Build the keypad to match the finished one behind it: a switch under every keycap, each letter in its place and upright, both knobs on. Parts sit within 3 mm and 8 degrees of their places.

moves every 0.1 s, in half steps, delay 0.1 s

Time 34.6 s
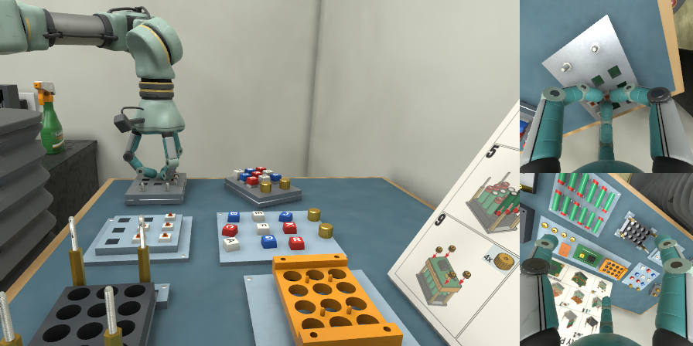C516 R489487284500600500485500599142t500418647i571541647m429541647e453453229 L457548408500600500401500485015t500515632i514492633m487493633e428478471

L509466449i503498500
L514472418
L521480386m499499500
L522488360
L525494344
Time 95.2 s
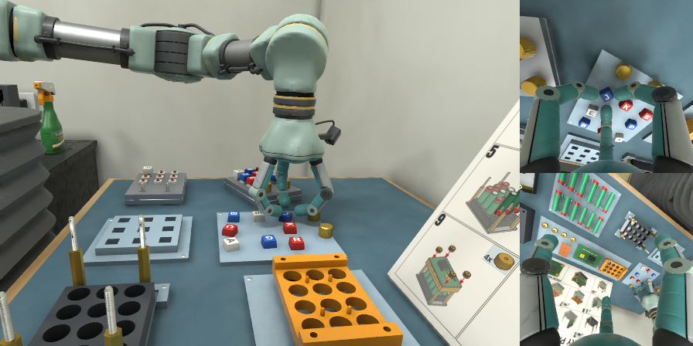C516 R489487284500600500485500599142t500418647i571541647m429541647e454453229 L515551374500600500592500461023t500519632i517490632m483490632e463493422

L496502503t500496500i496502500m504503500
Lt500496500i496502500m504502500
Lt500501500i500499500m504502500
Li501500500m504502501
Lm504502501
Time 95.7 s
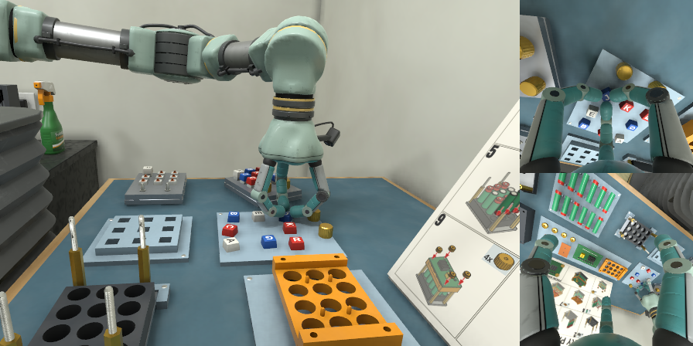C516 R489487284500600500485500599142t500418647i571541647m429541647e454453229 L515552375500600500592500461012t500514633i513492633m489494632e463493423

L497494501m504502501
L497488501m504502500
L494476504498504499500i499500499m500500499
L488458506498510499500t500497499i496502498m502502498
L468448516500518500500t500495498i493503496m504503496
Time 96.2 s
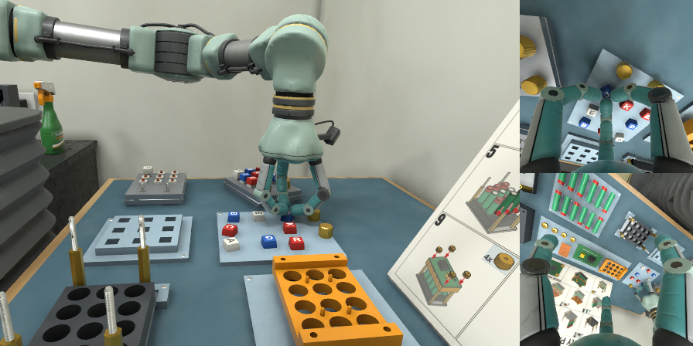C516 R489487284500600500485500599142t500418647i571541647m429541647e454453229 L515551374500600500592500461010t500515632i514492633m494496632e463493423

L442448528500526500500t500495500i496502500m503502501
L412458545500534500500t500496501i497502501
L383472560500542500500t500497501i498501502
L362484572500548500500t500495500i496502500e436502620
L350492579500552500500t500494500i495503500
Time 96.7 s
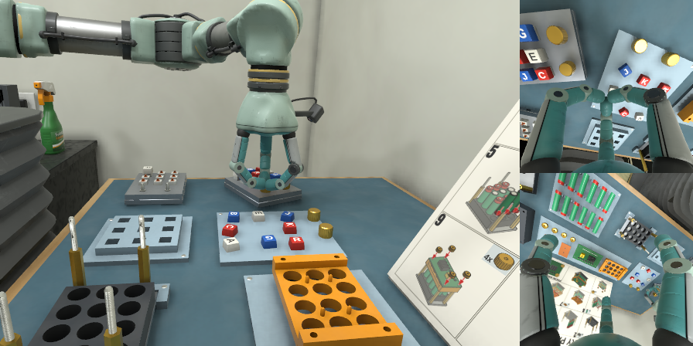C516 R489487284500600500485500599142t500418647i571541647m429541647e454453229 L503542380501600500584500445002t500510633i510495633m496498633e459487435

L342496580499556502500t500494499
L341498579499558502500t500498498i498501498m502502498
L344500577501560503500t500495496i495503496m505504496
L356500571501558503500t500493495i492504494m507505494
L373500564501556503500i492504495
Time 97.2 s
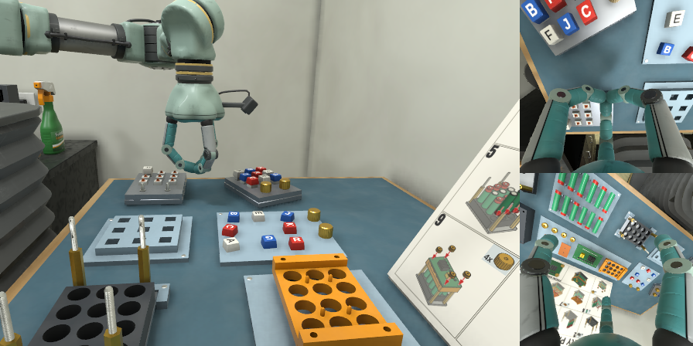C516 R488487284500600500485500599142t500418647i571541647m429541647e454452228 L471541397501600500554499416000t500508634i508496634m495496634e439487462

L390502554501552503500t500494496i493504495
L413504543499548502500
L436506532499542502500
L457506522499532502500
L475508510500524500500
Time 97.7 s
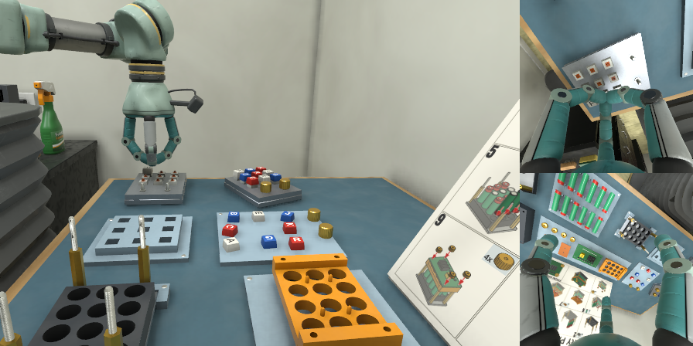C516 R488486284500600500485500599142t500418647i571541647m429541647e454452229 L453542406500600500526500403000t500507634i507496633m495496634e427485472

L487506505
L495504502
L497502501
hold
hold
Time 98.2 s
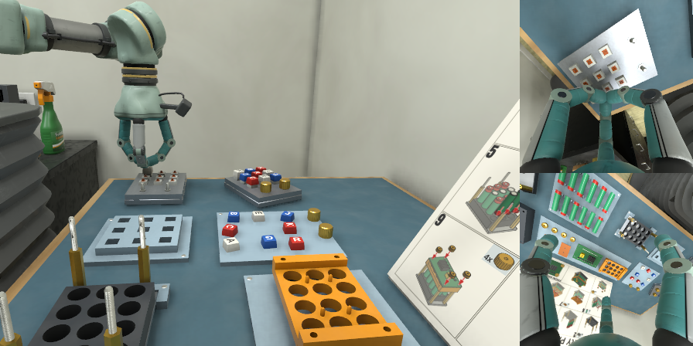C516 R489487284500600500485500599142t500418647i571541647m429541647e454452229 L450544407500600500516500401000t500507634i507496633m495496634e425486473

hold
hold
hold
L498498499
L499498497
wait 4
L501494498t500496496i495502496m505504495
L506490496500496500500t500503498i501499498m498500497
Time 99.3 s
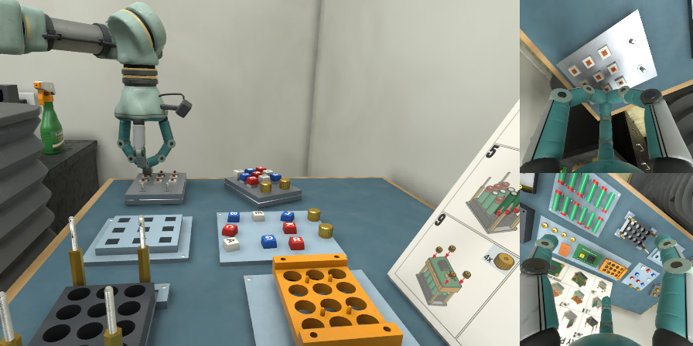C516 R489487284500600500485500599142t500418647i571541647m429541647e454452229 L450544407500600500516500401000t500507634i507496633m495496634e425486473

L521490488500486500500t500511500i508495499m490495499
L542492478500476500500t500512500i510494500m487494500
L568496464500464500500
L593498453500456500500i505497501
L616498442500450500500
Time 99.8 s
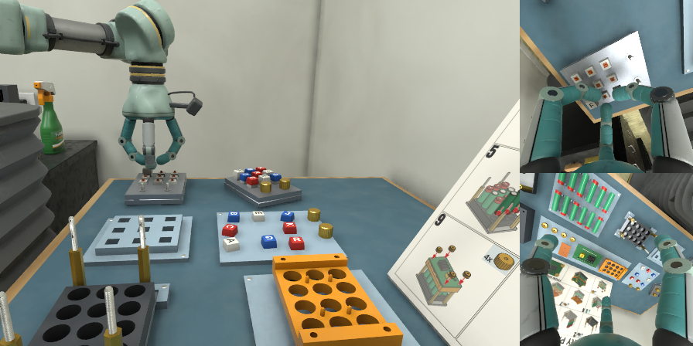C516 R488486284500600500485500599142t500418647i571541647m429541647e454452229 L455543404500600500526500403021t500519633i516491632m484491633e430486470

L634498433500444500500
L646496425500440500500
L651496423501438498500
L653496424501438498500
L650498425501438498500
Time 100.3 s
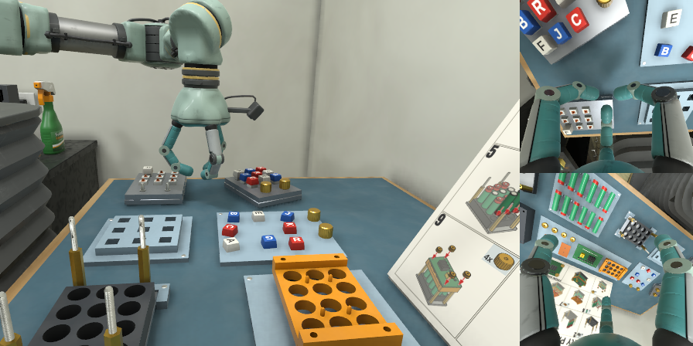C516 R489487284500600500485500599142t500418647i571541647m429541647e454452229 L482543392499600500560500420025t500520633i518490633m482490633e447487453

L639502431499442497500
L623508437499446497500
L599520450500452496500
L575530463502460496500
L546536478502472496500
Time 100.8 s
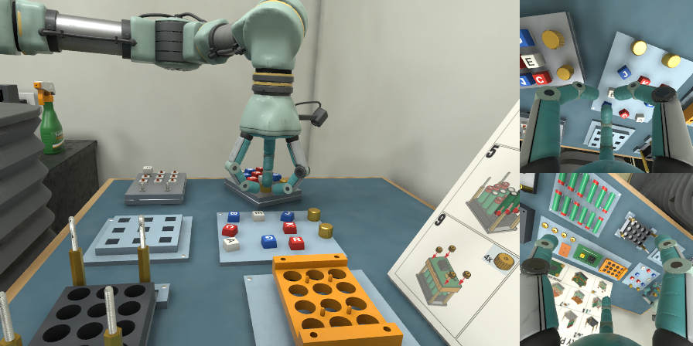C516 R489487284500600500485500599142t500418647i571541647m429541647e454452229 L509544378499600500586501449025t500520633i518490633m482490633e461488430

L523536489501482498500
L508526497
L500518500
L497508501
L497504501
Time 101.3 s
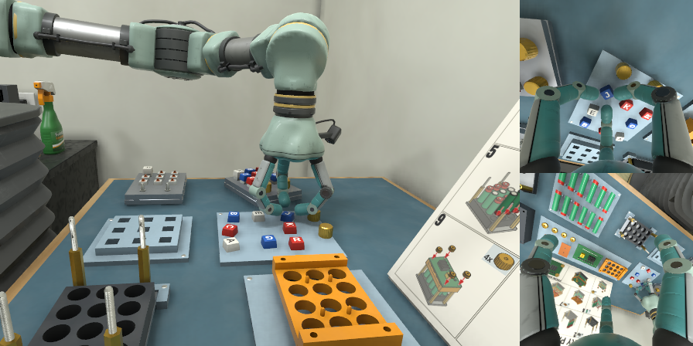C516 R489487284500600500485500599142t500418647i571541647m429541647e454452229 L515551375500600500592500461025t500520633i518490633m482490633e463492423

hold
hold
L497498501
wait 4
L496496503
hold
hold
hold
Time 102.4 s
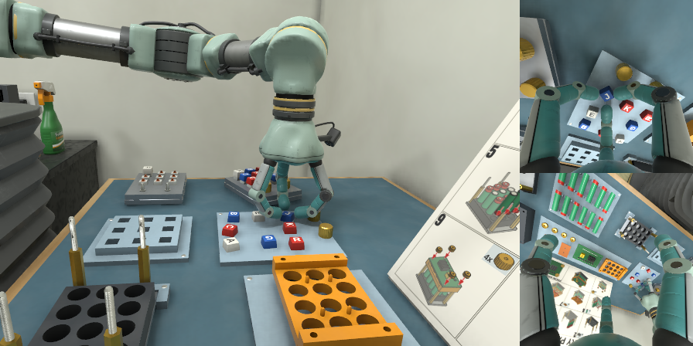C516 R489487284500600500485500599142t500418647i571541647m429541647e454452229 L515552375500600500592500461025t500520633i518490633m482490633e463492423

L497502501t500495500i496502500m504502500
L497504501t500494500m505502500
Li495502500m505502500
Lt500495500i495503500m505503500
Lt500500499i499500500m501501500
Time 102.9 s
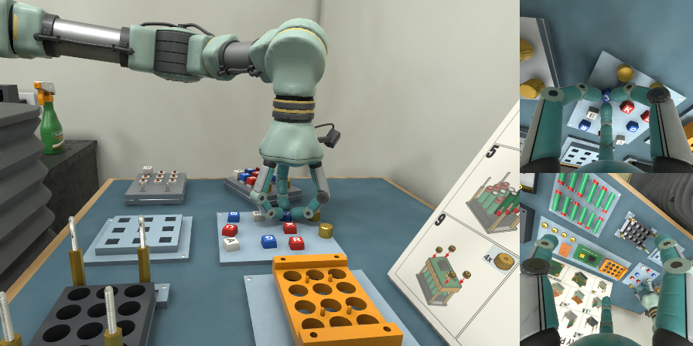C516 R489487284500600500485500599142t500418647i571541647m429541647e454452229 L515552375500600500592500461016t500515633i514492633m486492633e463493423

Lt500499498i497502497m504502497
Lt500497497i495503496m506503495
L499498502t500497498m505503496
L499490502t500498499i495502497m504502497e500506496
L497480501m505503497
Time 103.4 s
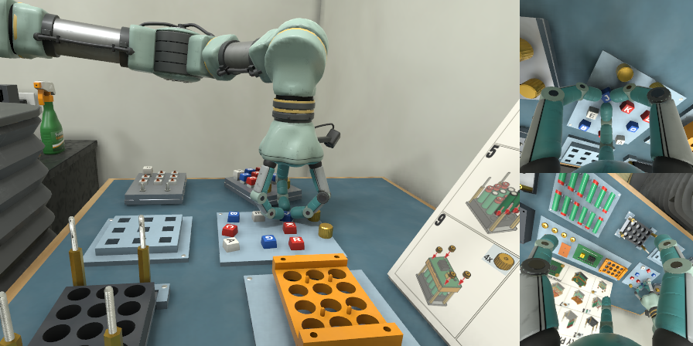C516 R489487284500600500485500599142t500418647i571541647m429541647e454452229 L515552375500600500592500461015t500515632i514492633m486492633e463493423

L491464505498504499500
L482450509500512500500
L458444522500522500500m505502497
L430450535500530500500
L397464553500538500500
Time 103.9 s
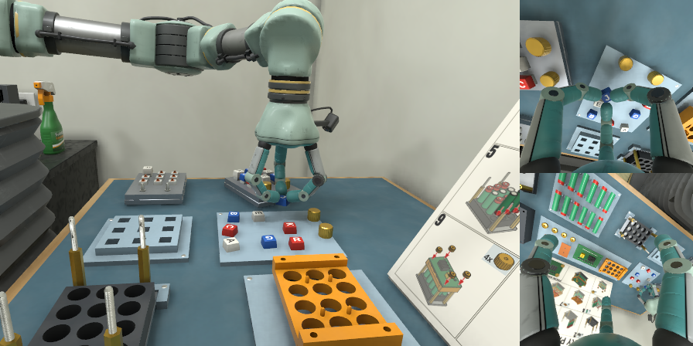C516 R489487284500600500485500599142t500418647i571541647m429541647e454452229 L512545376500600500589500454015t500515632i514492633m486492633e462490425

L372476565500544500500
L352488574500550500500
L343496579499556502500i494503496m506503496
L339498579499558502500t500497499
L341500579501560503500
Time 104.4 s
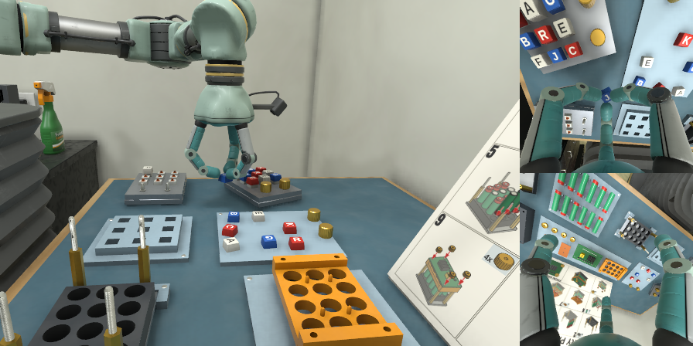C516 R488487284500600500485500599142t500418647i571541647m429541647e454452229 L486541389501600500570499429015t500515632i514492633m486492633e451487447

L348500574501558503500t500497498e411500595
L360502567501558503500
L380502558499554502500
L400504548499550502500
L423506537499544502500
